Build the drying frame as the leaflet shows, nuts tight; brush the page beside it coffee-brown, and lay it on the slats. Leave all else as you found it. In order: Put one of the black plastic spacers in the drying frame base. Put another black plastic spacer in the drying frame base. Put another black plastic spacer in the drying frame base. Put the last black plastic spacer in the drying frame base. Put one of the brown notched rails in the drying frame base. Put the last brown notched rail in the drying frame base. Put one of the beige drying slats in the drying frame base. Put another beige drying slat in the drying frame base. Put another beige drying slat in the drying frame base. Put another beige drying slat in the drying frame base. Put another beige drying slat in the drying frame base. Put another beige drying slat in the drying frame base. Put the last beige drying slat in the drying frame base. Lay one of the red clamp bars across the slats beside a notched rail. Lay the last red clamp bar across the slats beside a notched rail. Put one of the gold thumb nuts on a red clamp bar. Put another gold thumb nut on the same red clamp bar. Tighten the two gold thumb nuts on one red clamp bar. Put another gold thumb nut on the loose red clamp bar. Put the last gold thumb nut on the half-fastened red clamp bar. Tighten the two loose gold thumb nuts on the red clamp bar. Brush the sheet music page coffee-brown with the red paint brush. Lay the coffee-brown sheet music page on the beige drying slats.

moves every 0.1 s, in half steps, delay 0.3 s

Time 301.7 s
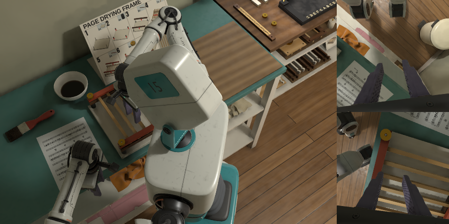C557 R459822452500600500432500573042e496758520 L435822379500600500492500400042e421765308

B500500527
R502500501 B500500516
L501500503
R501500503
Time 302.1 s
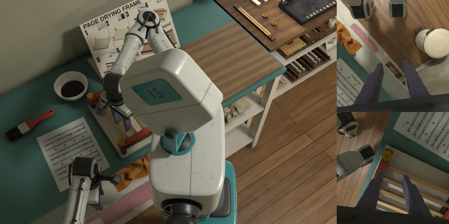C557 R450822444500600500423500563042e476758515 L436822368500600500506500400042e433765294

hold
hold
hold
R484500506499502502506 L493500510499506504524
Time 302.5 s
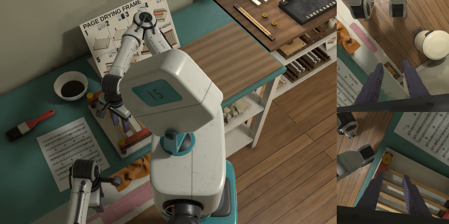C557 R450822443500600500422500562042e473758514 L437822367500600500507500400042e436765292

R467500514496502502500 L485500523500514507500
R441500524495504504500 L474500540501522513500
R417500532493506507500 L467500550501528517500
R402500536492506509500 L466500556501530520500
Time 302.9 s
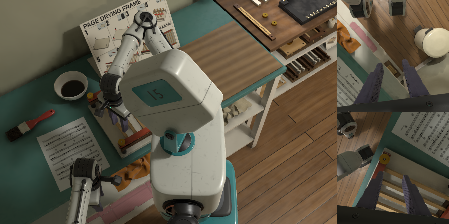C557 R447822444499600499422500563042e473758514 L436822368498600500504500400044e435765293

R398500539492508509500 L465500558504530519500
R397500540492508509500e495500497 L465498558507532519500
R397500540492506509500 L463498557507532519500
R396498539491506511500 L465498558507530519500
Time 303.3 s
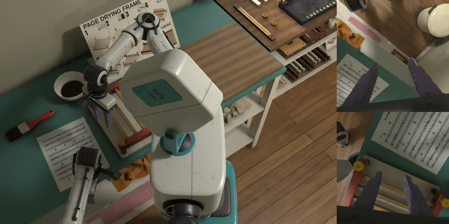C557 R429822450495600494425500566048e476761516 L429822379486599502483499401066e432764302

R396498539492508512500 L465498561507530519500
R398498539492508512500 L466498559510532518500
R397498538492508512500 L467498557511532517500
R397498538492508512500 L471504555513530516500
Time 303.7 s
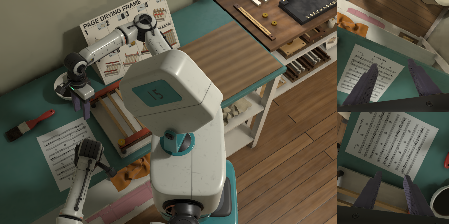C557 R407822459489599487429501570048e473762515 L421821391474596511461500408066e430764309

R396498539492508512500 L474510550513530516500
R396498539492506512500e458500470 L478520541513530516500
R397500538493506510500 L483528534515530514500
R399508537492508512500 L490538527516532513500
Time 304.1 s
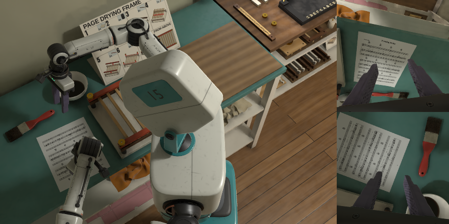C557 R385822468481597482433501574048e467763511 L414822404467591525440500420066e429766313

R407522533494510513500 L495546518516532513500
R431548522494510513500 L500552512517532511500
R457568510494508513500 L503554507515530510500
R480564506496506509500 L502548504512520508500
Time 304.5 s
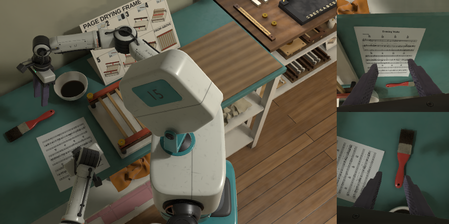C557 R363823476474594477437501577048e456764502 L410829411465584542423500436066e430773308

R492544502 L502536504507510504500
R498520499 L500520500
R499506497499500502500 L500506500501502498500
L500500500
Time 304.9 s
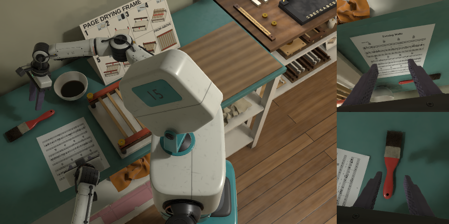C557 R355836478467591475441500580048e452771499 L411839412469577556413500451066e434783300

R500500500 L500500500500500500500
hold
L500500500
R500502500
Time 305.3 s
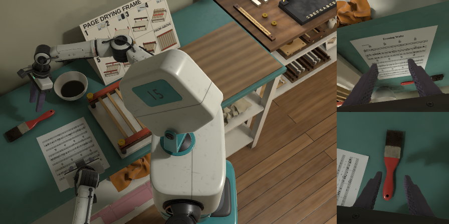C557 R355837478466591475441500580048e453773499 L411841412470577557412500453066e434784299

R498512496 L498508499
R494528491500498500500 L498522496500498500500
R488552485 L495544492
R486570481500496500500 L495558490500496500500
R489568483 L497558491
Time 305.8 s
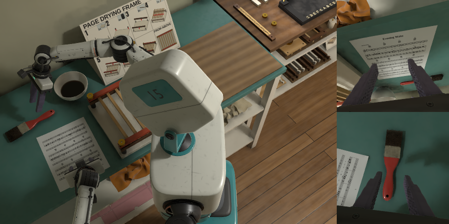C557 R355838478466591475441500580048e453773499 L411842412470577557412500452066e434784299

R494556491 L495548492
R498542496 L498534496500498500500
R500534500 L499524497
R500518500 L500516500
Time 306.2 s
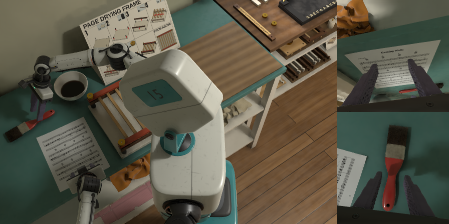C557 R352851474467591474439501579048e449779494 L410852410468577556413500451066e436790299

L500514500
hold
hold
hold
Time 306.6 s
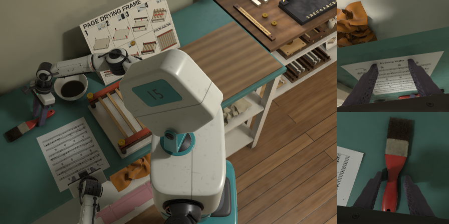C557 R352859474467591474439500579048e448783492 L409858410468577556414500450066e437794299

hold
R498500499500500500462
hold
hold
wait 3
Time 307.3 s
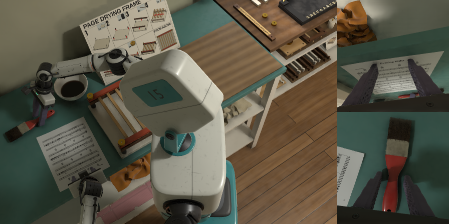C557 R352859474467591474439500579048e448783492 L409858410468576556414500450066e437794298

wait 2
R499486502
R501466503
R506438502
R515424503500498500500
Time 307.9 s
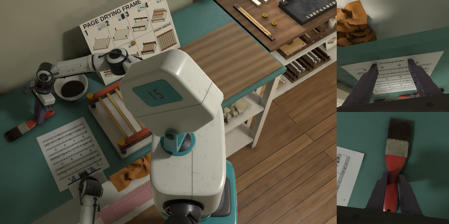C557 R352858474467591474439500579023e448783492 L409858410468576556414500450066e437794298

R533438507504488493500
R548466510509476487500
R556480513512470486500
R556482517514470485500
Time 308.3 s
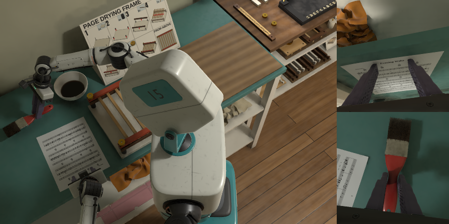C557 R354847474467591474438500579023e451777496 L409858410468576556414500450066e437794298

R556480524516470487500
R552478527516470487500e508474510
R549478532516470487500e506474506
R544476536518470488500
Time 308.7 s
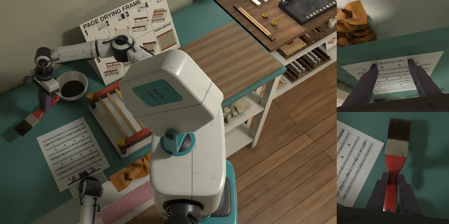C557 R365840477480595477424499565023e453772500 L409858410468576556414500450066e437794298

R539474540518470490500
R535470542518470490500
R530468546518470490500
R524468547519470493500
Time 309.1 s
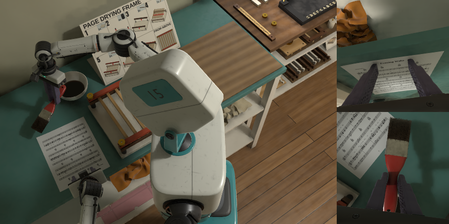C557 R376835484493599487411500546023e455767502 L409858410468576556414500450066e437794298

R519468548520470494500
R516466549519470496500
R510466550519472496500
R505468551520472499500
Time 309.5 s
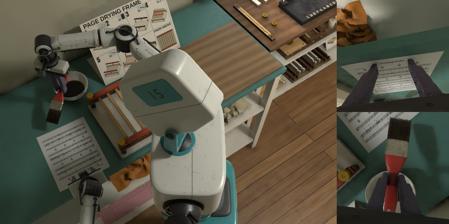C557 R383828494500600500403500524023e457763503 L409858410468576556413500450066e437794298

R499468549522470500500
R496468550522470500500
R491470547521470501500
R488472545519470503500
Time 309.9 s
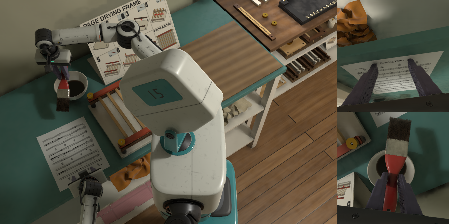C557 R385821505500599515400500502023e459759505 L409858410468576556414500450066e437794298

R486472543519470503500
R484474542520470506500
R484478540519470508500
R484482535517472506500
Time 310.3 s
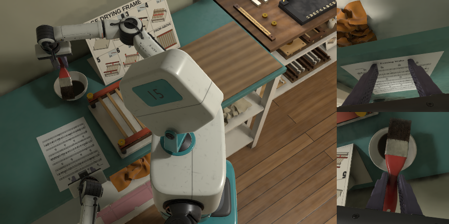C557 R383814515494595530402500479023e462757506 L409858410468576556414500450066e437794298

R484488528514476507500
R486496517511482505500
R493510510507490504500
R496524502
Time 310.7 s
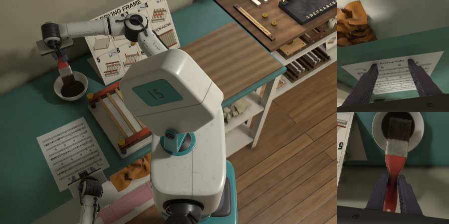C557 R380809524481590540409500458023e466756510 L409858410468576556414500450066e437794298

R499544502500500500500
R500558500
R500556500
R498544499e500504500
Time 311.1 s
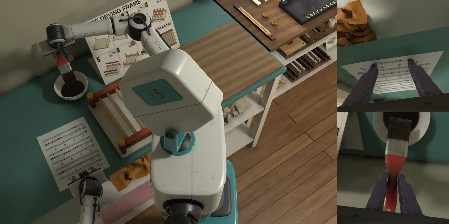C557 R378811526474586543413500450023e469758512 L409858410468576556414500450066e437794298

R498534499e498502499
R500524500
R500514500
hold
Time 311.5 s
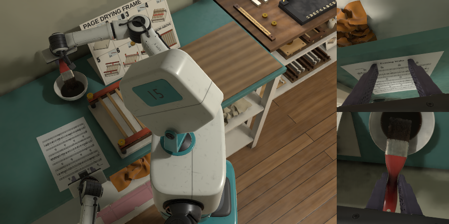C557 R378822526475586543413500450023e469760512 L409858410468576556414500450066e437794298

hold
R499498502
R499486502
R500468500
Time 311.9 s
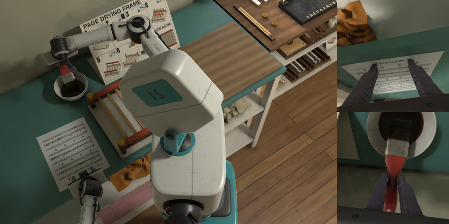C557 R378825526475587543413500450023e469761512 L409858410468576556414500450066e437794298

R500444500
R499428497
R495436485
R494456470498500499500
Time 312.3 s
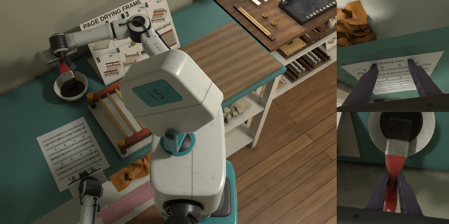C557 R378820526475586543413500450023e469760512 L409858410468576556414500450066e437794298

R488480442
R483496417497500498500
R482504403498500496500
R486506400495500497500
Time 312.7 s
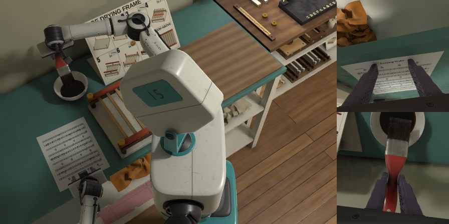C557 R378808522475587543413499450023e468756511 L409858410468576556414500450066e437794298

R495510399495500497500
R503516400495500497500
R512520401497500498500e476492475
R522522404495500497500
